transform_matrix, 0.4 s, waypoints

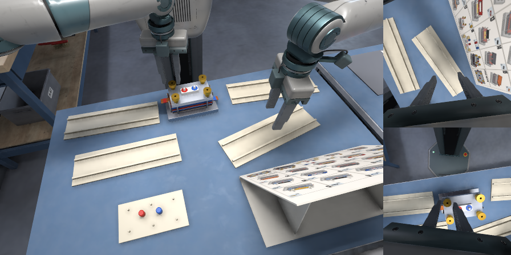R 333 2 133, 0 0 -100, 7 100 0, 37. L 498 312 129, 0 0 -100, 100 2 0, 68. Base. Camera 861 98 603, -57 -4 -82, 0 100 -5
right matrix: -0.997 0.073 -0.001 0.333 0.073 0.997 -0.001 0.002 0.001 -0.001 -1.000 0.133; gripper: 0.037
left matrix: -0.017 1.000 -0.001 0.498 1.000 0.017 0.001 0.312 0.001 -0.001 -1.000 0.129; gripper: 0.068
base: 0.000 0.000 0.000

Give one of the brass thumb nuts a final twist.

right matrix: -0.813 -0.583 -0.002 0.350 -0.583 0.813 -0.003 0.005 0.003 -0.001 -1.000 0.150
